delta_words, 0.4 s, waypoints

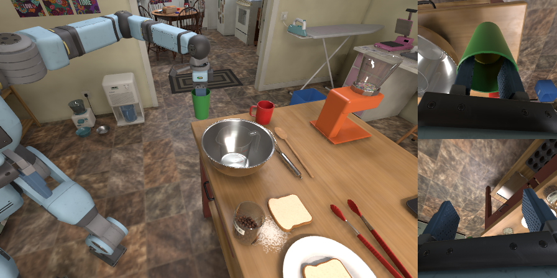R -271 234 118, 0 100 0, 49 0 87, 94. L -34 381 700, 0 100 0, -1 0 100, 37. Camera 592, -1 66 75, 100 1 0

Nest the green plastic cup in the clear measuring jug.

R right 0 L right 10 up 67 near 18 tipaway 0 open 4
